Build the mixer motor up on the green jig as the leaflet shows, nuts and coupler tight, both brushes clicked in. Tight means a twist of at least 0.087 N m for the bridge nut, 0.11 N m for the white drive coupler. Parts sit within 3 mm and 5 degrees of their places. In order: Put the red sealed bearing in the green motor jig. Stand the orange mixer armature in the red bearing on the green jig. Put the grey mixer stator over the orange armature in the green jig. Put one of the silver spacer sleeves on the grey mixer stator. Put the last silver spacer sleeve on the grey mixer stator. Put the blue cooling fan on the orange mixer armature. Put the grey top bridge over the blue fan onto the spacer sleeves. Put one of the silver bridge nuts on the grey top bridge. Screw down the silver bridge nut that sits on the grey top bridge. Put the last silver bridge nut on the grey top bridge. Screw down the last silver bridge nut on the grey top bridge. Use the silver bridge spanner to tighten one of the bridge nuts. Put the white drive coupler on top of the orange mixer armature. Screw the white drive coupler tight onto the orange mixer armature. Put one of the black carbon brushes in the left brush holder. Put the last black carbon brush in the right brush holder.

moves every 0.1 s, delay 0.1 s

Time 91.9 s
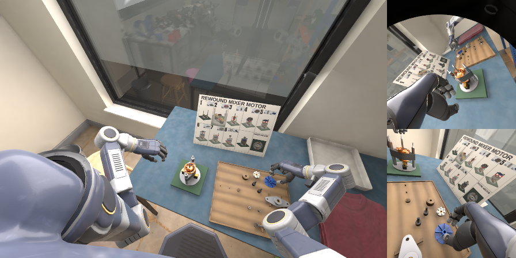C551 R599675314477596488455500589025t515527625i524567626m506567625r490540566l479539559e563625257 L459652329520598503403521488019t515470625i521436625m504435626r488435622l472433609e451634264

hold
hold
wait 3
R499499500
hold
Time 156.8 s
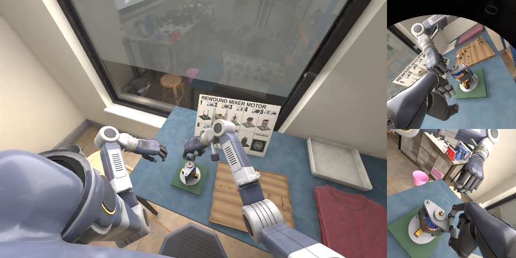C551 R499657335500600500401500511000t511538606i524554608m506545572r490541564l478540557e547621264 L459652329521598503403521488019t515470625i521436625m504435626r488435622l472433609e451634264

Rt506503497
Rt506504497i497496497
Rt505504498i499496498
Rt503499501i499500500
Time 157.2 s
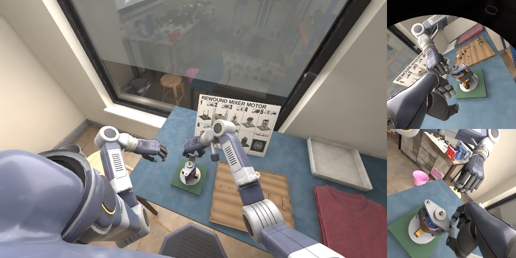C551 R499658335500600500401500511000t516537605i519556608m506545572r490541564l478540557e547621264 L460652329521598503403521488019t515470625i521436625m504435626r488435622l472433609e451634264

Rt502498500i499503499
Rt502497500i499505499
Rt499497500i500504499
Rt495498500i504502500
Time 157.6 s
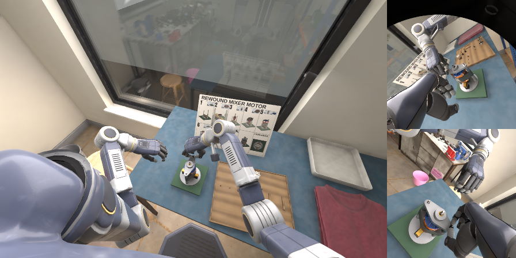C551 R499658335500600500401500511003t519534605i518560608m506545572r490541564l478540557e547621264 L460652329521598503403521488019t515470625i521436625m504435626r488435622l472433609e451634264

Rt491500500i508498500
Rt489502500i509496500
Rt493503500i506495500
Rt498505500i501495499
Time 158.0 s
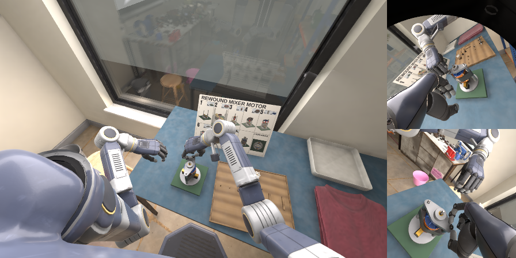C551 R499658335500600500401500511002t509534605i527559608m506545572r490541564l478540557e547621264 L459652329521598503403521488019t515470625i521436625m504435626r488435622l472433609e451634264

Rt504507499i497493498
Rt505507499i495493498
Rt505504499
Rt505503499i497496499
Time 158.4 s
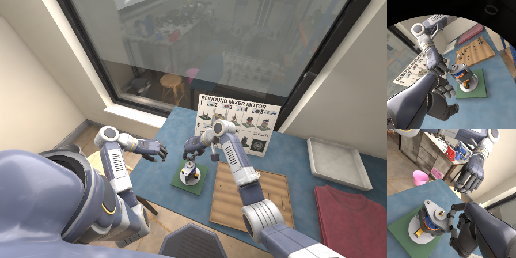C551 R499657335500600500401500511000t509539605i526554608m506545572r490541564l478540557e547621264 L459652329521598503403521488019t515470625i521436625m504435626r488435622l472433609e451634264

Rt506503498i497496498
Rt506503498
Rt506503497i496497497
Rt506504497i496496497
